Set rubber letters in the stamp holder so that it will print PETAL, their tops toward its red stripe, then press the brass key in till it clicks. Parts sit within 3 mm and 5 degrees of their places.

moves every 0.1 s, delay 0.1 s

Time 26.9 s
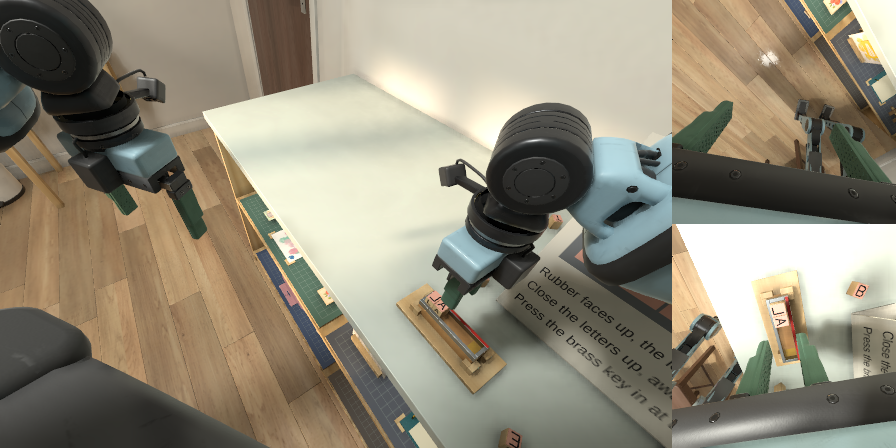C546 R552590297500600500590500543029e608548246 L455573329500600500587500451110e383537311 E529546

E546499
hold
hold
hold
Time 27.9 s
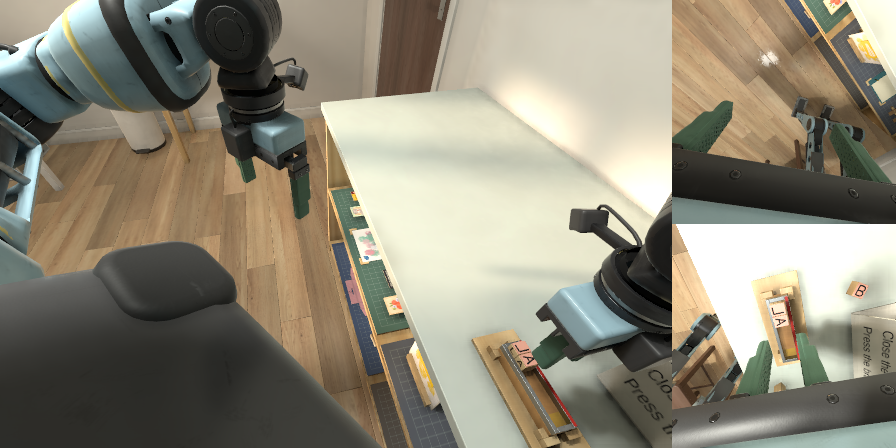C546 R565590285500600500598500522029e609548223 L478573337500600500574500433110e403537335 E542546

B506513465
B508518453
B509523443
B511526435
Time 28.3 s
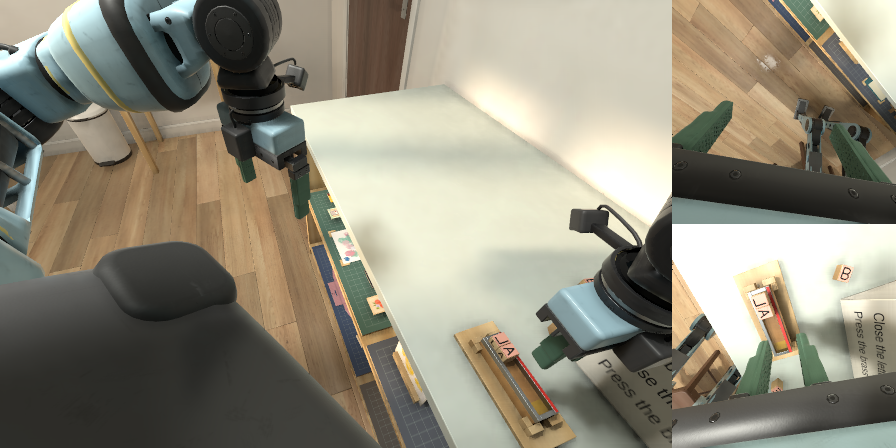C546 R565590285500600500598500522029e609548222 L478573337500600500574500433110e403537335 E542546

B512528429
B513528426
B513528426
B512527429
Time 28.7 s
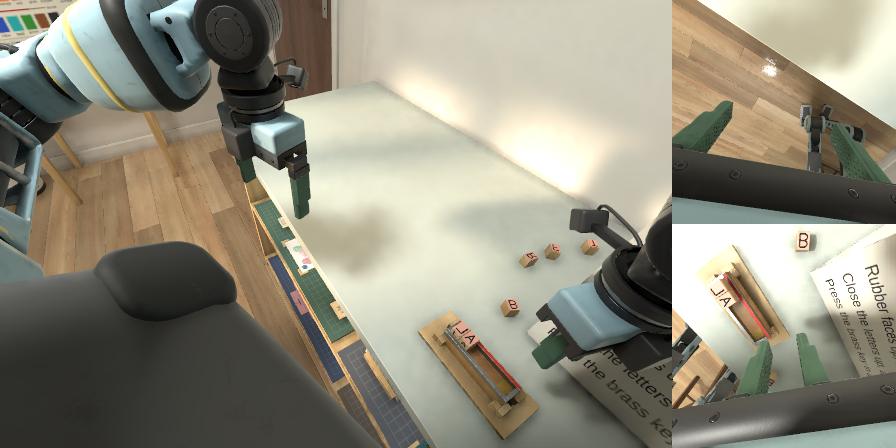C546 R565590285500600500598500522029e609548222 L478573337500600500574500433110e403537335 E542546

B511526433
B509523441
B508519452
B506514463
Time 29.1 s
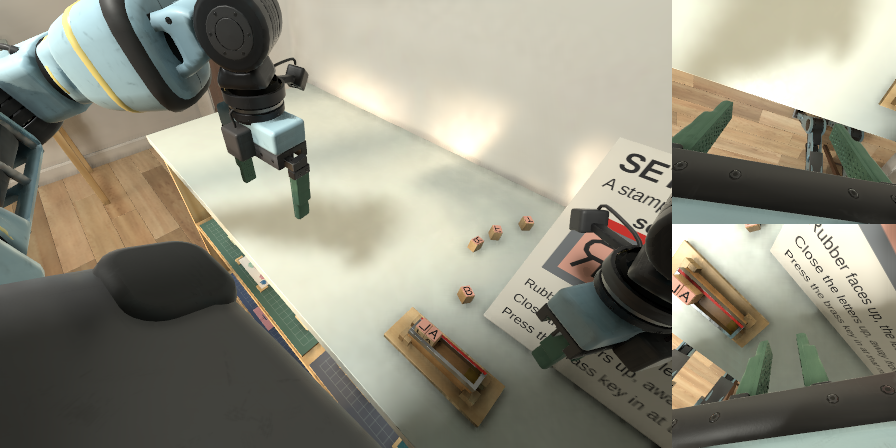C546 R565590285500600500598500522029e609548222 L478573337500600500574500433110e403537334 E542546

B504509476
B501504489
B499503492
B498507483
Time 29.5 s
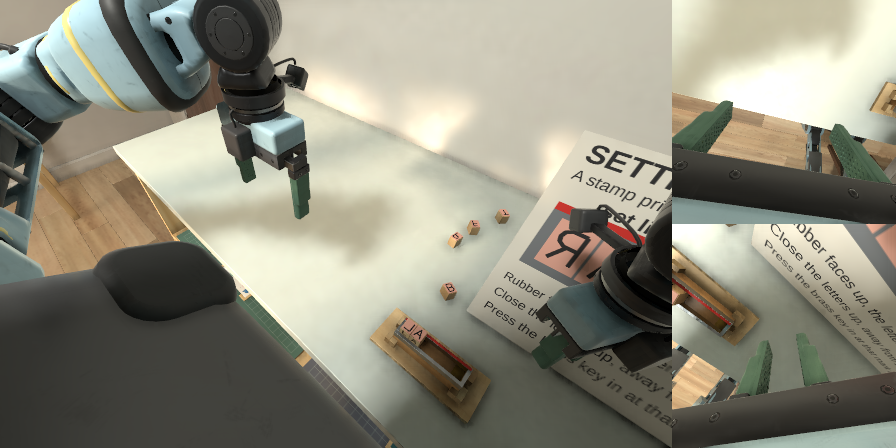C546 R565590285499600500598500522029e609548222 L478573337500600500574500433110e403537335 E542546

B497514468
B496520455
B495524444
R499500500 B495528435
